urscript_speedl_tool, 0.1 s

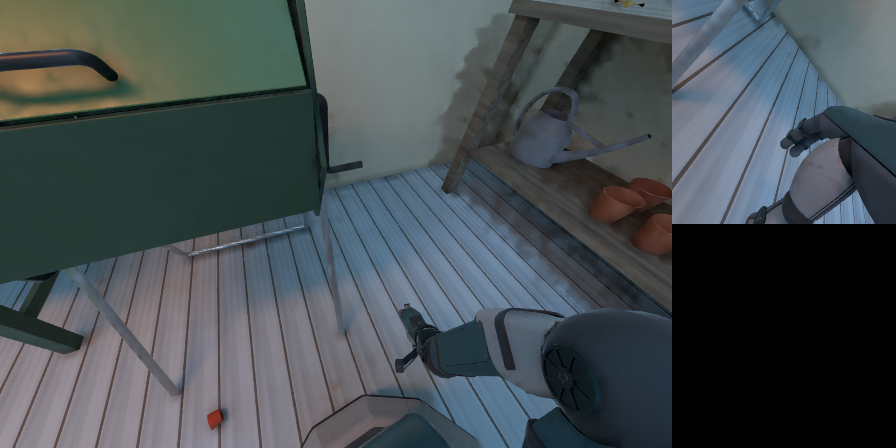R 222 745 227, 18 98 1, -14 2 99, 78, tips 15 0 125, 21 93 125, 4 94 125. Base. Head 63 49. Camera 958, 0 75 66, 100 0 0

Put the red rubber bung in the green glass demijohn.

speedl(in_tool([0.000, 0.000, 0.000, 0.00, 0.00, 0.00]), a=5)
rq_move(48)
set_thumb([0.000, 0.000, 0.000])
set_index([0.000, 0.000, 0.000])
set_middle([0.000, 0.000, 0.000])
set_base([-0.303, 0.000, 0.00])
set_head([0.00, 0.00])
